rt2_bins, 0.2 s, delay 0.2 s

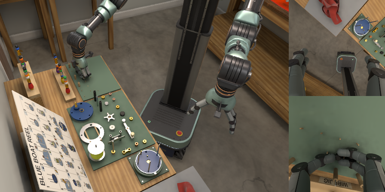R 418 -454 0, 0 0 -100, 32 95 0, 3, tips 0 -11 130, 12 9 131, -12 9 131. L 656 237 311, 0 0 -100, 0 -100 0, 126, tips 0 75 145, 12 -74 147, -12 -74 147. Base. Camera 1242 185 1007, -63 -21 -75, -39 92 7

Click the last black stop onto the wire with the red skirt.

0 134 129 148 128 128 128 254 128 130 126 128 128 128 128 127 127 128 128 128 128 128 128 0 128 128 128 128 128 128 128 128 128 128 128 128
